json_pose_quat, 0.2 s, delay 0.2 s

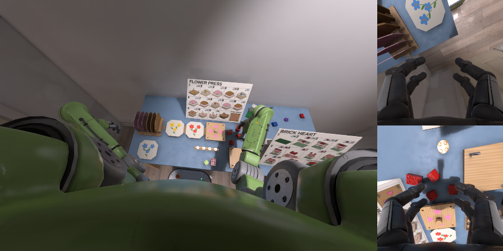R 430 -313 882, -1 1 -100, -99 13 1, 58, tips 18 -37 146, 18 37 147, -18 37 146, -18 -37 147. L 291 473 992, -1 0 -100, -89 45 1, 58, tips 19 37 146, 18 -37 147, -18 -37 147, -18 37 146. Base. Camera 94 6 1666, 41 4 -91, 11 -99 0
{"right": {"position": [0.430, -0.313, 0.882], "rotation": [0.000, -0.659, 0.752, 0.008], "gripper": 0.058, "thumb": [0.018, -0.037, 0.146], "index": [0.018, 0.037, 0.147], "middle": [-0.018, 0.037, 0.146], "ring": [-0.018, -0.037, 0.147]}, "left": {"position": [0.291, 0.473, 0.992], "rotation": [0.003, 0.525, -0.851, -0.001], "gripper": 0.058, "thumb": [0.019, 0.037, 0.146], "index": [0.018, -0.037, 0.147], "middle": [-0.018, -0.037, 0.147], "ring": [-0.018, 0.037, 0.146]}, "base": [0.000, 0.000, 0.000]}

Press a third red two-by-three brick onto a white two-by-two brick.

{"right": {"position": [0.430, -0.312, 0.883], "rotation": [0.001, -0.659, 0.752, 0.007], "gripper": 0.059, "ring": [-0.018, -0.036, 0.147]}, "left": {"position": [0.290, 0.474, 0.991], "gripper": 0.057}, "base": [-0.093, 0.069, 0.002]}
